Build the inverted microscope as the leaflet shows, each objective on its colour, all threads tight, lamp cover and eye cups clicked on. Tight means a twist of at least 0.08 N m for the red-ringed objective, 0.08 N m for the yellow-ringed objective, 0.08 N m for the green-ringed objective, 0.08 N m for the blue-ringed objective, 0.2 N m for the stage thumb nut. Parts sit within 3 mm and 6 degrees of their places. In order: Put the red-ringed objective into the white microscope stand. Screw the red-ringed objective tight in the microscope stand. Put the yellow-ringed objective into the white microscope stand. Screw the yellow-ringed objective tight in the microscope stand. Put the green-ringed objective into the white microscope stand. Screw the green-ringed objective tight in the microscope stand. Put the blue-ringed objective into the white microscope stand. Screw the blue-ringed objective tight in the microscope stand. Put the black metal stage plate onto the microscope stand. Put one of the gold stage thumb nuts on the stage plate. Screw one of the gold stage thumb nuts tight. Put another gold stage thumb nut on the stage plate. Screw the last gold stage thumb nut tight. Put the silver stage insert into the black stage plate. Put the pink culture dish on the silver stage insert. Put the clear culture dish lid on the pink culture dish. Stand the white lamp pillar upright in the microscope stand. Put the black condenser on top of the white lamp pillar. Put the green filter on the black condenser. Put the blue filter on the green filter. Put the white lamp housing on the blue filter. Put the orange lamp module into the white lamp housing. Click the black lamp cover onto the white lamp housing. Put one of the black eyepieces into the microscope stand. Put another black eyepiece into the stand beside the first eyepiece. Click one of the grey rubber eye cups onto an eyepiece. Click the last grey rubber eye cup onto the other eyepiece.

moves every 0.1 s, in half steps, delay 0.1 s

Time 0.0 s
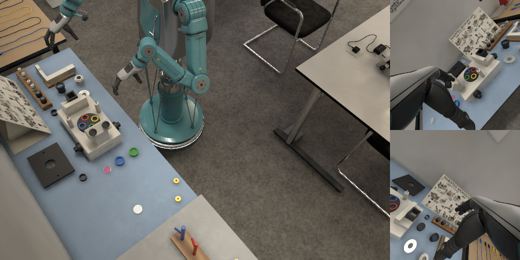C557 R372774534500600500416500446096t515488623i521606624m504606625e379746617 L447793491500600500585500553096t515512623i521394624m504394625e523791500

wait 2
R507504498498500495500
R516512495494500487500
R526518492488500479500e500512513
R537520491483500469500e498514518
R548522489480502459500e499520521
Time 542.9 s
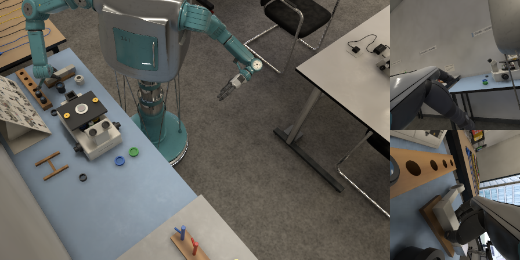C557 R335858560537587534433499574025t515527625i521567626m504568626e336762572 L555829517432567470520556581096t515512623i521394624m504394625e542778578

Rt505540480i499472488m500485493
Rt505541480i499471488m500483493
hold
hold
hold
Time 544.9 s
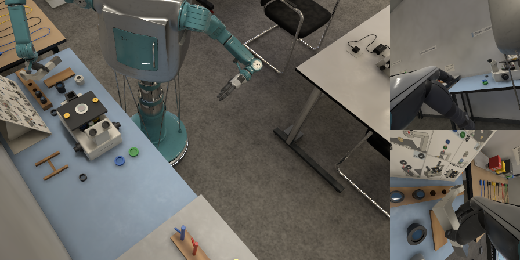C557 R329831544549584524415541533023t515528624i521566625m503567625e327725572 L555829517432567470520556581096t515512623i521394624m504394625e542778578

R500460468479474482500
R505462468479474482500
R508462469481474483500
R512464472481474483500
R515464475481474483500
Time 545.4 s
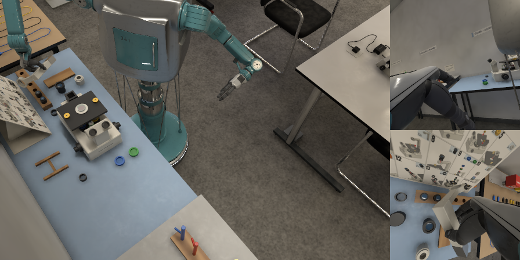C557 R331821536557579522418558502023t515529624i520567625m503567625e328712571 L555829517432567470520556581096t515512623i521394624m504394625e542778578

R517464476481474483500
R519462475481474483500
R522464478481474483500
R524466481481474483500
R524466481479474480500
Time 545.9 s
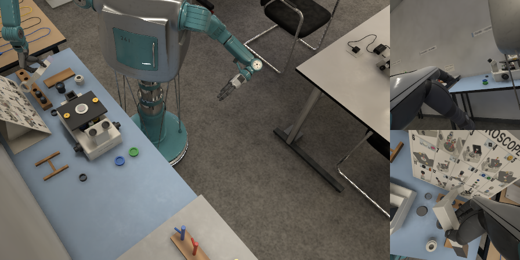C557 R337812530564574523432568473023t515529624i520567625m503567625e330705573 L555829517432567470520556581096t515512623i521394624m504394625e542778578

R523466482479474480500
R526468486481472483500t504540480
R530470485481472483500
R530470485481474483500
R530470487481474483500
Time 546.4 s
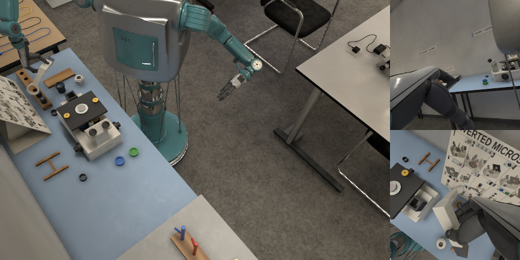C557 R344804526569568526451570448023t515529624i520567626m503567625e332704577 L555829517432567470520556581096t515512623i521394624m504394625e542778578

R530472487481474481500
R532472488479474480500
R534472488479472482500
R534470486481472483500
R537472485481474483500
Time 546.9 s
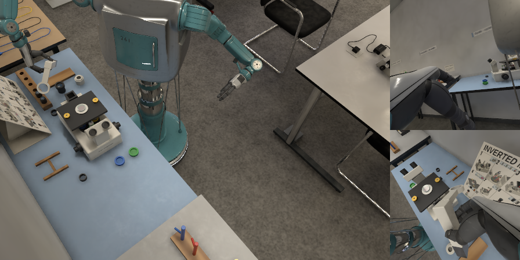C557 R353796522572561532481563425023t515529624i520567626m503567625e332708582 L555829517432567470520556581096t515512623i521394624m504394625e542778578

R536472487481474481500
R536474487481474481500
R537474483481474483500
R539476484479474482500
R540476482479474480500
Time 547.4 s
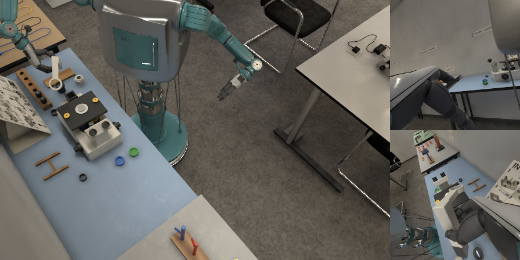C557 R364789519573556540510548413023t515529624i520567626m503567625e330713581 L555829517432567470520556581096t515512623i521394624m504394625e542778578

R538478481481474481500
R539480479481474483500t503540481i500470487
R539484473481474483500
R537490466479474480500
R524502460479474480500
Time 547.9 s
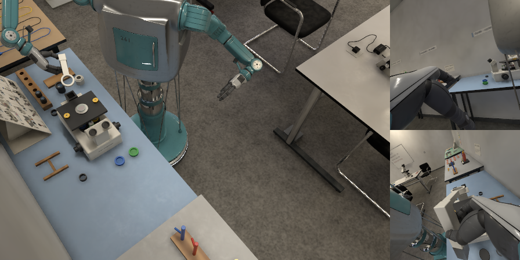C557 R374785512571551548538528412023t514529624i516567625m503566625e327724575 L555829517432567470520556581096t515512623i521394624m504394625e542778578

R512516453481474483500
R501528454481474483500
R493536459481474483500
R489540469482476483500
R491538478486480487500
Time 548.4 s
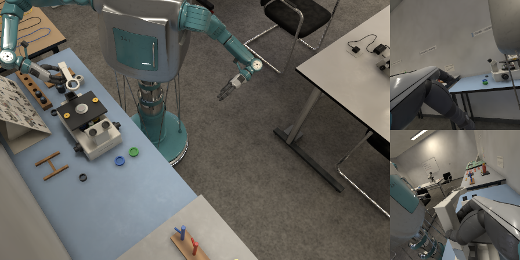C557 R374793502567549555561505421023t514528624i515567625m503566625e327744559 L555829517432567470520556581096t515512623i521394624m504394625e542778578

R495522490490488492500
R499506497
hold
hold
hold
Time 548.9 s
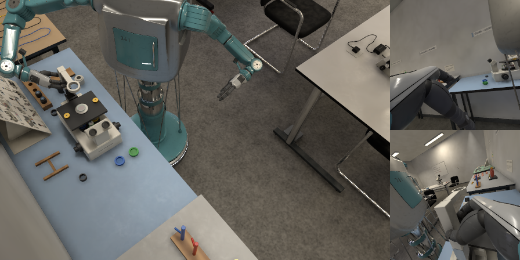C557 R373796501566549557565500424023t514528624i515567625m503566625e328748556 L555829517432567470520556581096t515512623i521394624m504394625e542778578

Rt503540481
hold
hold
R493504502497500490500
R487510502494500479500
R485512501494500475500
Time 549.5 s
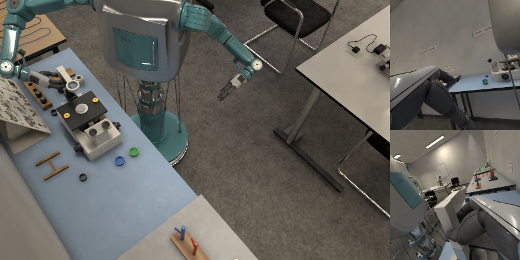C557 R372797501569546556565494424023t514528624i515567625m503566625e329750555 L555829517432567470520556581096t515512623i521394624m504394625e542778578

R485510501493500477500
R487510502493500477500t502540481i504469487m502485494
R489510502493500477500
R493506502497498484500
Rt506540481i498474489m500483493
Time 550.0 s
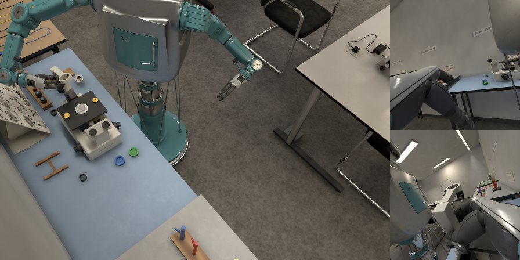C557 R369799501577534554562477425022t506528623i524562625m505568626e332757552 L555829517433567470520556581096t515512623i521394624m504394625e542778578

R500498500500500500500t512541481i496478490
Rt516540482m500482492
Rt517541482
Rt518541481i498477489
hold
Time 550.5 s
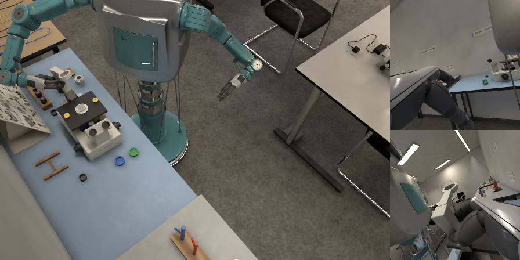C557 R369799501577534554562477425022t505528623i521563625m504567625e332757552 L555829517432567470520556581096t515512623i521394624m504394625e542778578

R500498500503502503500
R500496500514506509500t514542480i499474489m500485494
R502494501521510512500
R502494501523512512500
R502494501523514512500
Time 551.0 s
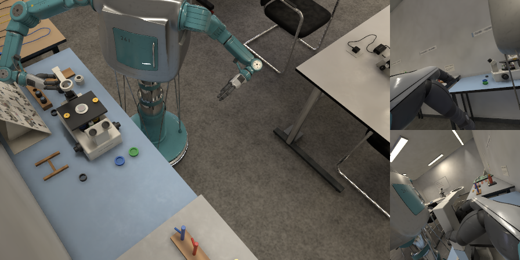C557 R369798501578533554559490420023t514527624i520566625m503565625e331755554 L555829517432567470520556581096t515512623i521394624m504394625e542778578

R500494500523514512500i500472488m502488495
R500494500520510509500
hold
R500498500i491475489m500485494
hold
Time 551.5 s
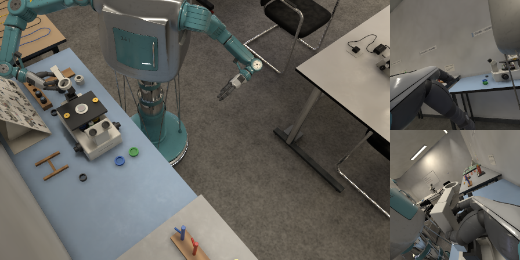C557 R369797501580531552553507415022t513527624i532562625m505567626e329750557 L555829517432567470520556581096t515512623i521394624m504394625e542778578

Rt511542479m499483492
Rt512543480i487477489
hold
R500500500497500501500t513543479i488475488m501484493
R499504497494498506500
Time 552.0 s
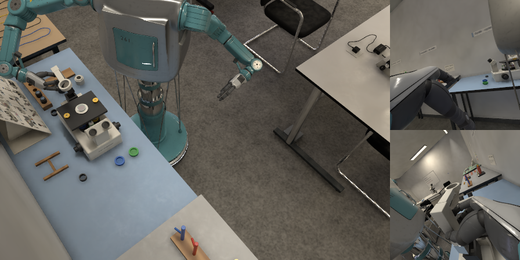C557 R369797501580531552553507415023t514526624i528563625m503566625e329750558 L555829517432567470520556581096t515512623i521394624m504394625e542778578

R497506497489494509500
R499504496t510544478m501488495
R501502498495498502500
R500498500
Rt504543479m500491496
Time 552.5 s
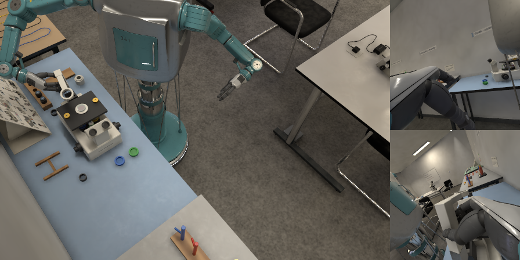C557 R369799501576538552555504417023t521526624i523566626m505562624e329750557 L555829517432567470520556581096t515512623i521394624m504394625e542778578

hold
hold
R500500500496496492500
R497500501491488482500t503543479i497470486
R497500501485482476500
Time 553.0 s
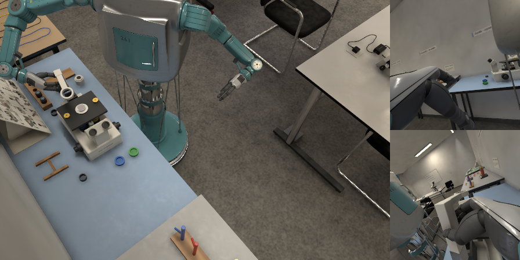C557 R369799501577535554558498419023t520526624i522566626m504562624e330753555 L555829517432567470520556581096t515512623i521394624m504394625e542778578

R498500499483480475500
R500502500487484481500e514526467
R502506501495492490500t502543480i499470487m501491497
R499506502
R497504501
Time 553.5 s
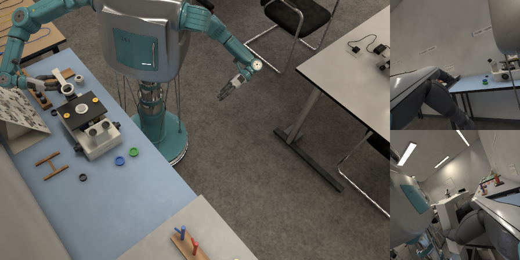C557 R368800501575529559565483426023t519527624i520566625m504563624e333759549 L555829517433567470520556581096t515512623i521394624m504394625e542778578

R494502500
R494502500
R497502501499500504500
R506502502499500508500t502543480
R510502501501500511500
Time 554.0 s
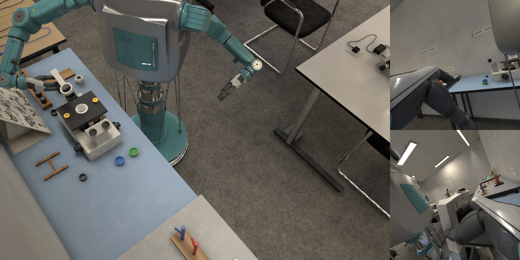C557 R368800501574532559566484426023t519527624i520566625m505563625e333758549 L555829517432567470520556581096t515512623i521394624m504394625e542778578

R511502499502500513500
R511502499502500513500
R510502501502500513500t501542480
R510504501501500511500
R511506499501500511500
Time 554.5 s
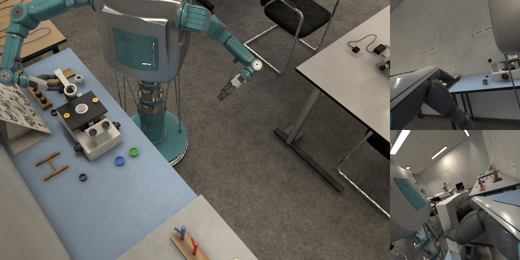C557 R371800501570539560567492426023t519527624i520566625m505564625e331755551 L555830517432567470520556581096t515512623i521394624m504394625e542778578

R509508499501502509500
R506510502502502507500
R498498499500500500500t499542480
R497498501500498500500
hold
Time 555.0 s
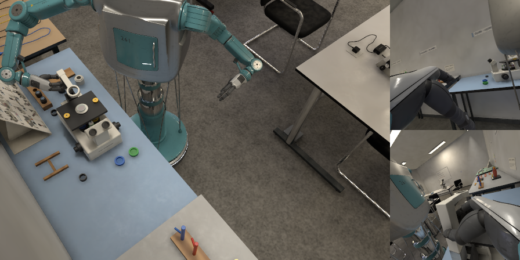C557 R372800501569541560567495426023t518527624i520566625m505564625e331754552 L555830517432567470520556581096t515512623i521394624m504394625e542778578

hold
R500500500
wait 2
R502498494t499542480
R504496489499500497500
R503494484500498494500
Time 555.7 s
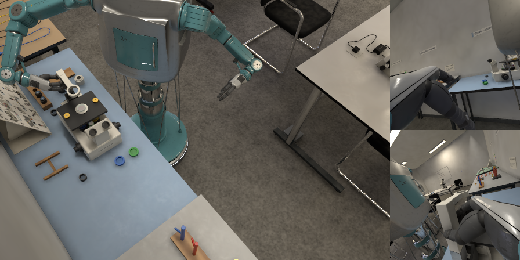C557 R372800501568541560567496426023t517527624i520566625m505564625e331754552 L555829517432567470520556581096t515512623i521394624m504394625e542778578

R503494484501496492500
R503496484501496492500t505541481m500486495
R503496484499498491500
R501496490
hold
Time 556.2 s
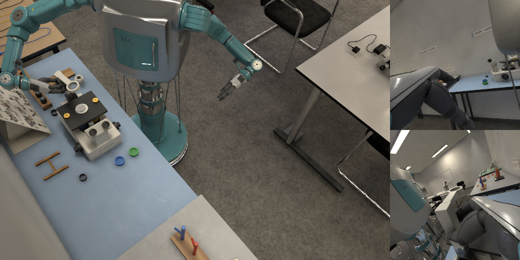C557 R373799497570536562569491428023t509528624i520565625m504567626e333757547 L555829517432567470520556581096t515512623i521394624m504394625e542778578

Rt510541481m501485494
hold
hold
Rt511541481
hold
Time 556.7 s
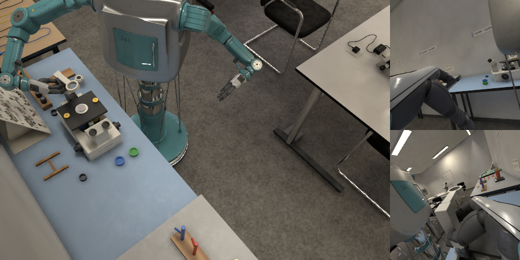C557 R373799496570536562569491428023t509528624i520565625m505567626e333757547 L555829517432567470520556581096t515512623i521394624m504394625e542778578

hold
hold
R500496500510508508500t511542480
R499494502518516517500
R499494502523518520500
